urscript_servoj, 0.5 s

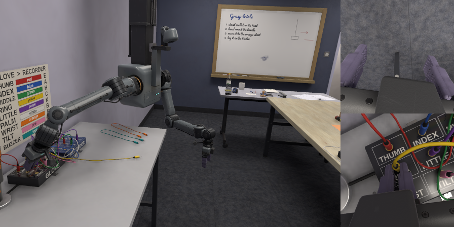R joints 115 59 98 64 35 48 -60, -45 -863 872, -58 -3 -82, -5 100 0, 10. L joints 16 -6 -24 80 7 -97 19, 489 48 614, 0 0 -100, 0 -100 0, 94. Torso joints 284. Base. Camera 896 -1538 1436, -38 88 -29, 91 41 5
servoj([2.0052, 1.0261, 1.7123, 1.1140, 0.6152, 0.8349, -1.0400]) # right
rq_move(228) # right
servoj([0.2737, -0.1127, -0.4272, 1.3931, 0.1143, -1.6890, 0.3274]) # left
rq_move(0) # left
set_torso([0.284])
set_base([0.000, 0.000, 0.0000])

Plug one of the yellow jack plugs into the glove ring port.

servoj([1.9674, 1.0324, 1.7636, 1.1176, 0.6061, 0.8208, -1.0423]) # right
rq_move(255) # right
servoj([0.2738, -0.1101, -0.4243, 1.3958, 0.1132, -1.6910, 0.3250]) # left
set_base([0.000, 0.000, -0.0001])
